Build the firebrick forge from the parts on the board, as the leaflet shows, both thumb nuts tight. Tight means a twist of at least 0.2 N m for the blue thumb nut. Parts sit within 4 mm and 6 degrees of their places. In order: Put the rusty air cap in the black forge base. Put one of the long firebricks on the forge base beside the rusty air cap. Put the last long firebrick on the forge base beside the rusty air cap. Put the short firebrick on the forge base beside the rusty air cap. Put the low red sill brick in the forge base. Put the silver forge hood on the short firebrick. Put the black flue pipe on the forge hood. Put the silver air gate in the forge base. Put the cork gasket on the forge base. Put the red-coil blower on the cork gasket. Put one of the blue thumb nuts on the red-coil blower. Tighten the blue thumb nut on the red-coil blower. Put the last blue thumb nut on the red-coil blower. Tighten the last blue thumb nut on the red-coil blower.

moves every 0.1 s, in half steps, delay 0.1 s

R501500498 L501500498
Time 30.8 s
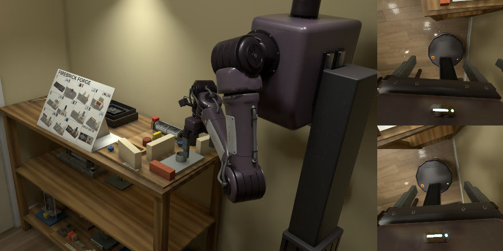C525 R556656553500600500573500568110e638625521 L517651515500600499574501568110e542626434

B500501499
L501498498 B499504495
R501498498 B498508489
B497512484
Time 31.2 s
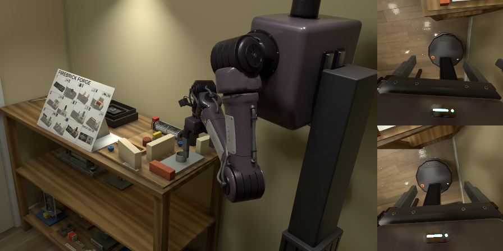C525 R557656553500600500574500567110e638625520 L516651516500600499574501567110e541626434

B497516479
B496520473
B496524468
B495528464
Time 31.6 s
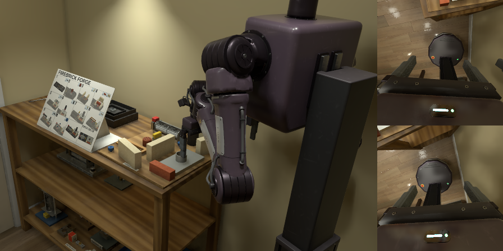C525 R557656548500600500579500561110e636625511 L514650514500600499579501561110e534626431

B494531459
B494534455
B494538450
B493541446
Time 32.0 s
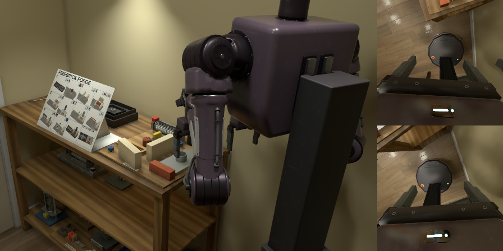C525 R557656540500600500586500551110e631625494 L510650512500600499586501550110e520626428

B492544442
B492547439
B492550435
B492552431
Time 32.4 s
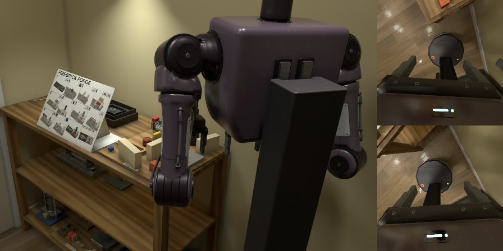C525 R555656529500600500594500534110e619625471 L504650509500600499594501534110e499626425

B492554428
B492556426
B491558424
B491560421
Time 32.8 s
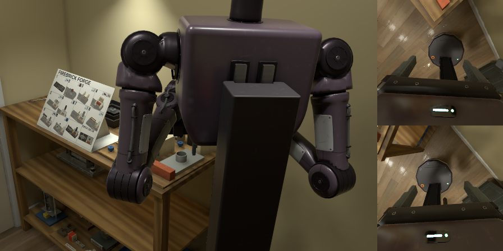C525 R550656516500600500599500512110e600626446 L496650509499600499599501512110e472626428

B491561419
B491563418
B491563417
B491564416
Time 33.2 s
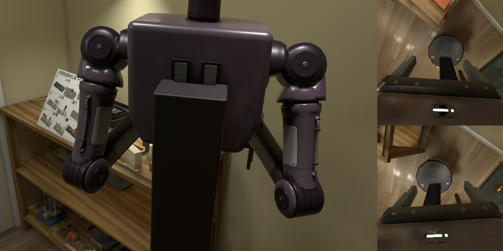C525 R541656503500600500599500487110e572625423 L486650509499600499599501487110e444626437

B491564416
B491564416
B491564416
B491564416
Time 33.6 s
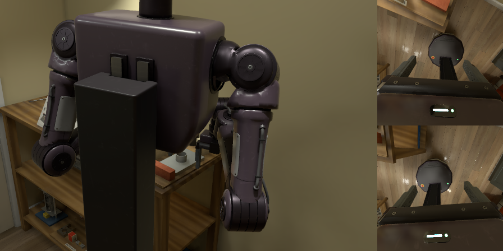C525 R528656493500600500592500462110e538625407 L477650513499600500592501461110e418626454

B491563417
B491562419
B491561420
B492559422
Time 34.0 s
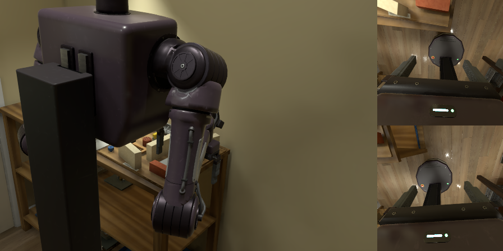C525 R514656486500600500580500440110e501625401 L470650519499600500580501439110e397626477

B492557424
B492556427
B491554429
B492551432
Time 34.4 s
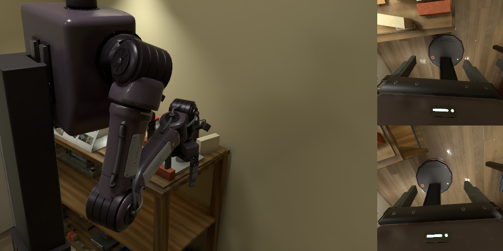C525 R500656484500600500563500423110e467625403 L465650526499600500563501423110e384626502

B492549435
B492546439
B493543443
B493540447
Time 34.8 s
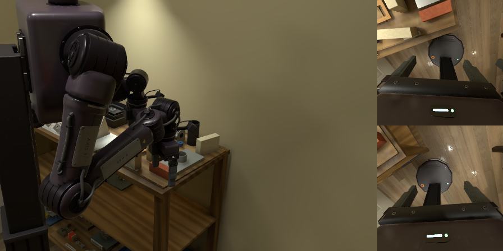C525 R488656484500600500547500412110e440625412 L461650532499600500547501412110e377626525

B493537452
B494534456
B495530460
B495526465
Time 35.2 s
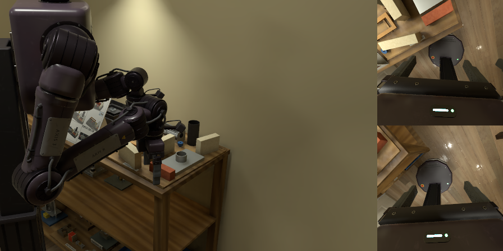C525 R479656486500600500534500406110e420626422 L460650537499600500533500406110e376626543

B496522470
B496519475
B497515480
B498511485
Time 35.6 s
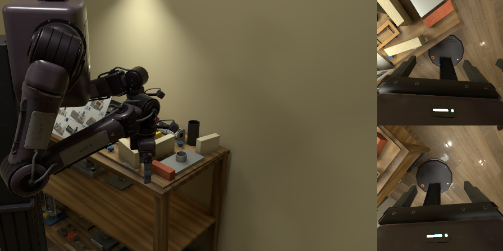C525 R474656487500600500525500403110e409626430 L460651540499600500525500403110e376626555

B499507491
B499503496
hold
hold
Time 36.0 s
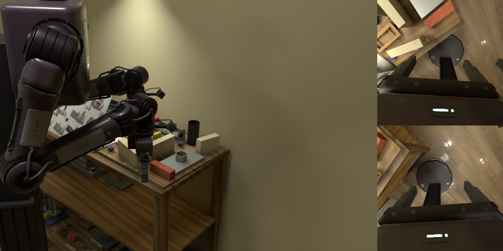C525 R473656488500600500523500403110e405626433 L460651541499600500523500403110e377626559

hold
hold
hold
E505500
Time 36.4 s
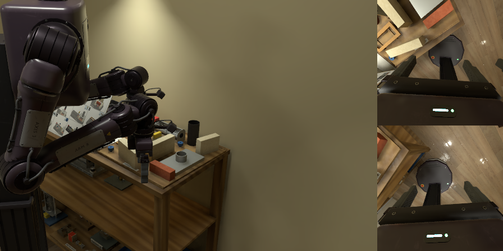C525 R473656488500600500523500403110e405625432 L460650541499600500523501403110e377626559

E524499
E555499
E588498
E615498
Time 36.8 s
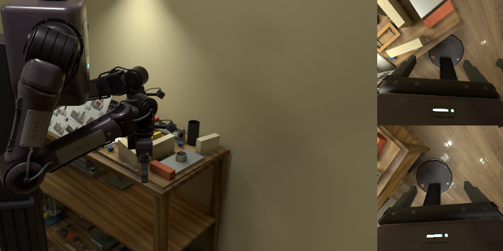C525 R473656488500600500523500403110e405625432 L460650541499600500523501403110e377626559

E630497
E631497
E617497
E589498
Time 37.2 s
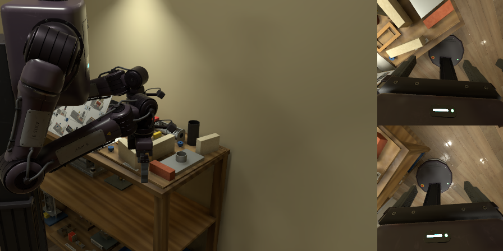C525 R473656488500600500523500403110e405625432 L460651541499600500523501403110e377626559

E553499
hold
hold
hold
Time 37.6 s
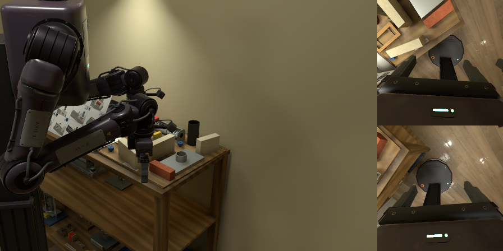C525 R473656488500600500523500403110e405625433 L460650541499600500523501403110e377626559

hold
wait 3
L500500500501502497500
L497500499500500500500
L496498500
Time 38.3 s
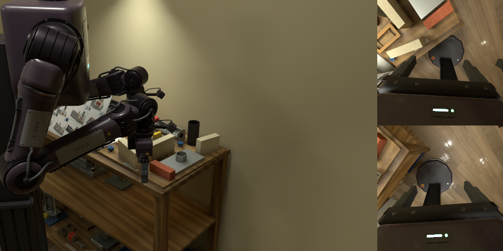C525 R473656488500600500523500403110e405625433 L460651541500600501522501402110e376626559

hold
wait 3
L499500498
L508498498502504495500
L521496497504510489500
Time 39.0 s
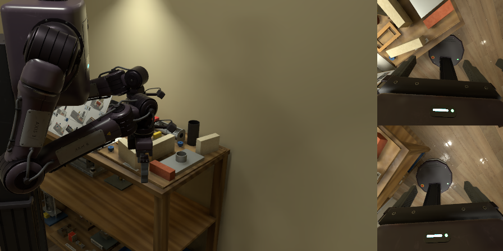C525 R473656488500600500523500403110e405625433 L460651541499600500523501403110e377626559

L534494497506516484500
L548492495509522478500
L557490491512528474500
L565488487514534469500
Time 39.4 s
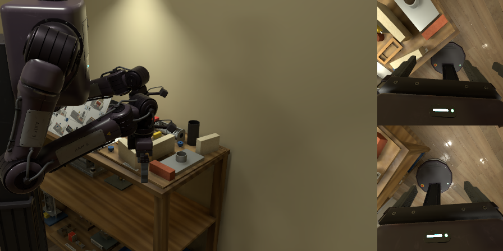C525 R473656488500600500523500403110e405625433 L467649540511599505511503401110e381627564

L571486482515540466500
L571486477515546466500
L569486474517550465500
L564490472520554466500
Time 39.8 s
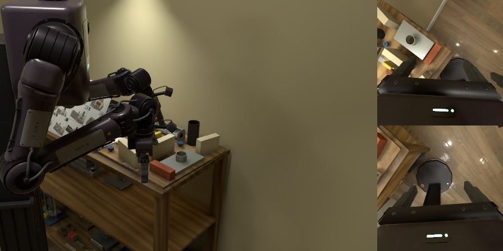C525 R473656488500600500523500403110e405625432 L483647537537593509483516403110e391626576

L555498476519558471500
L543510484520560477500
L530522497523560483500e549442585
L517532516524558491500e547432582
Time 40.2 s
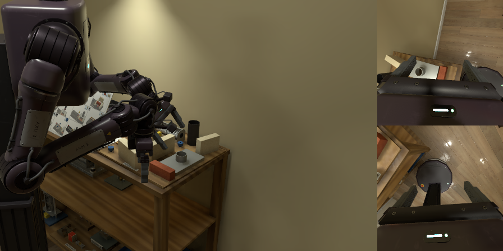C525 R473656488500600500523500403110e405625432 L496647532558581502450537422110e405619595

L505542538524554500500e540426576
L494548562524548509500e529420570
L483550590524540518500e520414566
L473546612522532523500e509410557
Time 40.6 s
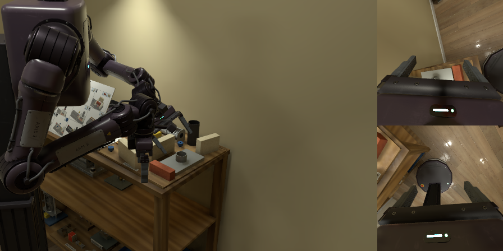C525 R473656488500600500523500403110e405626432 L499654538559580494428549452110e414602613

L463538628522524527500e498412552
L454526637518514529500e489416543
L448514637515506531500e481422535
L441504632511500532500e477432526
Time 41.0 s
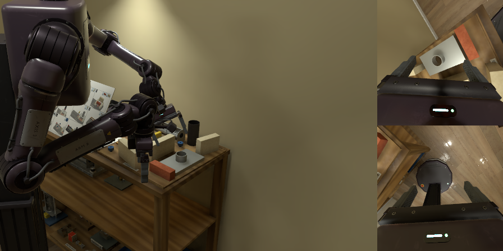C525 R473656488500600500523500403110e405625432 L491664568540592497410538478110e413582625

L435494624506494531500e469440519
L432488609502488528500e467444515
L434484591501486526500e470454512
L439480573499486522500e470466507
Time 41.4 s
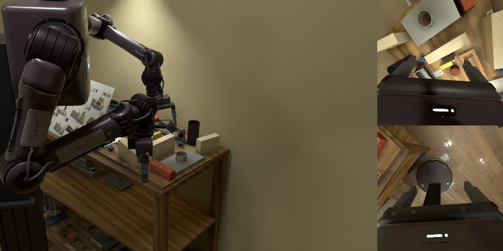C525 R473656488500600500523500403110e405625432 L477664595518598502405518476110e405568630

L445482557498488519500e469474506
L454484544498488514500e477482502
L464486530498490510500e483484501
L475490518498494505500
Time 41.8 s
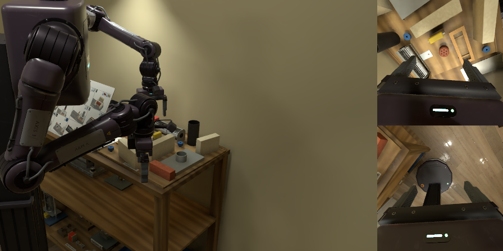C525 R473656488500600500523500403110e405625432 L465660609503600502406504467110e399562631

L488494508499496503500
hold
L498498496
hold
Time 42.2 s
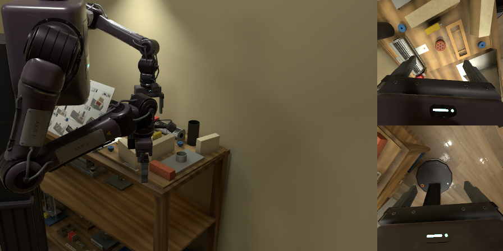C525 R472656488500600500523500403110e405625432 L462659612501600501407501463110e396560631

hold
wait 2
L498496496
L497496495
hold
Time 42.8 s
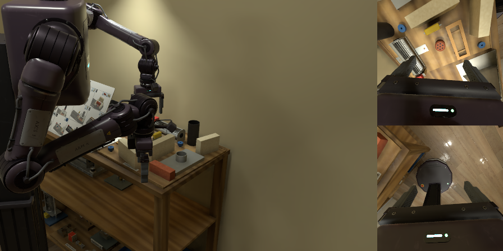C525 R473656488500600500523500403110e405625432 L462659612501600501407501463110e396560631

hold
L497506499500502500500
L497518499500506500500
L499534498501512502500
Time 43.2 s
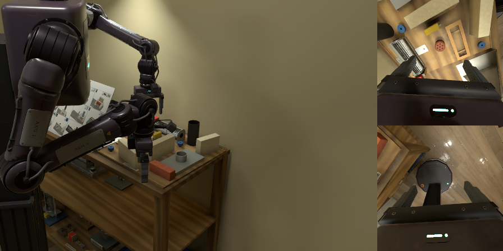C525 R473656488500600500523500403110e405625432 L461660612501600501407501464110e396560631

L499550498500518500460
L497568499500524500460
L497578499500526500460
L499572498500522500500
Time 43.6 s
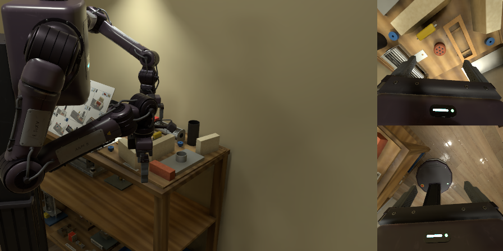C525 R473656488500600500523500403110e405625432 L461671612500600500403500477110e400563631

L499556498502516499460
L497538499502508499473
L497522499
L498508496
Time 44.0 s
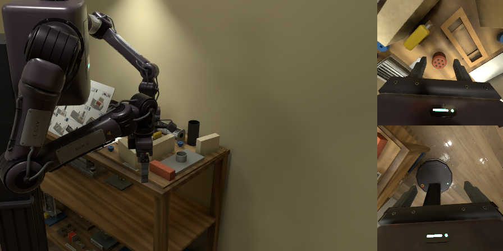C525 R473656488500600500523500403110e405625432 L461685612500600501401500489062e405569630

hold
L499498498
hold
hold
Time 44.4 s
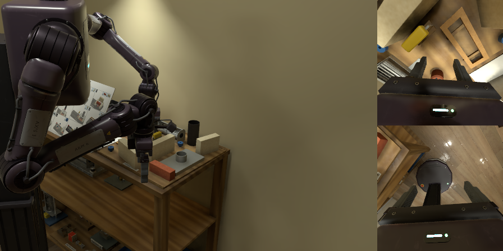C525 R473656488500600500523500403110e405625432 L461686612500600501401500489062e406569630

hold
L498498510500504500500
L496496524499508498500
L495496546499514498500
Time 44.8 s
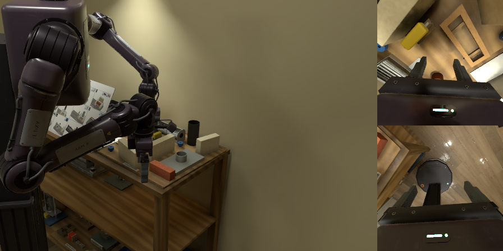C525 R473656488500600500523500403110e405625432 L461686614500600501400500491062e406569630

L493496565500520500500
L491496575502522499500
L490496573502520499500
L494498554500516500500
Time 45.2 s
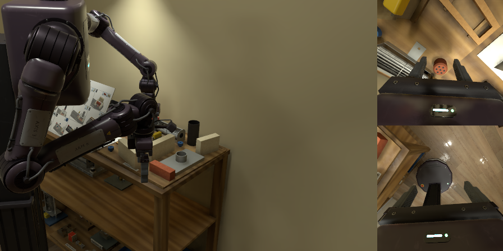C525 R473656488500600500523500403110e405625432 L460685627501600501400501504062e403567630

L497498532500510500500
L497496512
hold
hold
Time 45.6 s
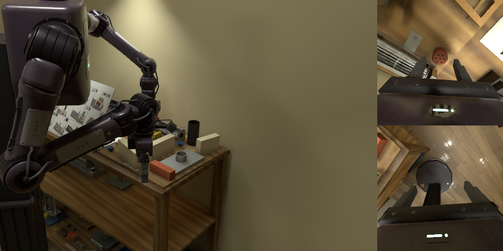C525 R473656488500600500523500403110e405625432 L459685635500600500401500512062e402567630

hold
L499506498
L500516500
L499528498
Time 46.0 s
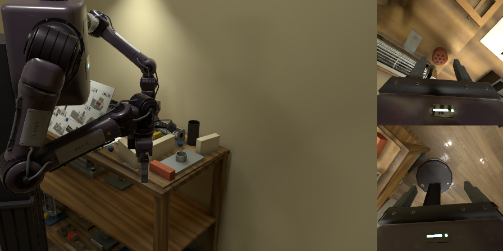C525 R472656488500600500523500403110e405625432 L459686635501600501401500512062e403567630

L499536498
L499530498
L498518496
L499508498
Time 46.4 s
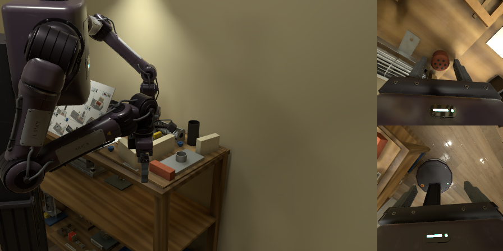C525 R473656488500600500523500403110e405625432 L460693636500600500401500512062e406571629

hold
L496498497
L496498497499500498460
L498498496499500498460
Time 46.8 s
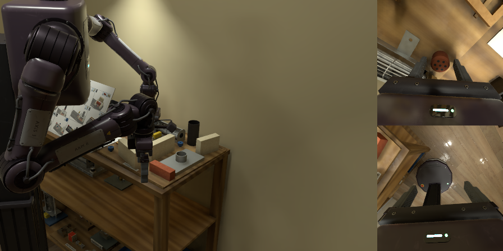C525 R473656488500600500523500403110e405625432 L459694636501600500401501512062e407571629

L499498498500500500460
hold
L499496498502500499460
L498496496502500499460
